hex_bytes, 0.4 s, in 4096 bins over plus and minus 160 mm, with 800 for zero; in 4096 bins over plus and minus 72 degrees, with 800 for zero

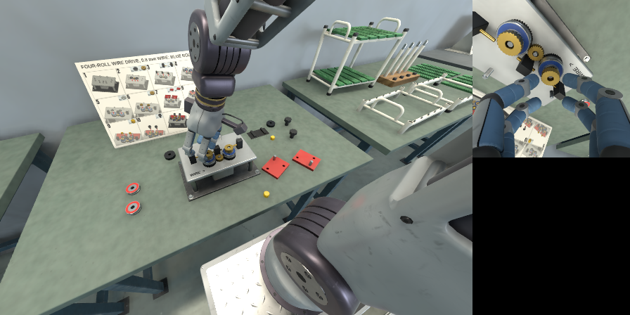R -94 305 310, -27 96 10, -32 1 -95, 30, tips 19 -23 147, 18 23 146, -18 23 146, -18 -23 146. Base. Head -24 48. Camera 443, 0 74 67, 100 0 0

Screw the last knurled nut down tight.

82684484974E7FC5AAC2D800800800800800800800800800800800800800800800800800
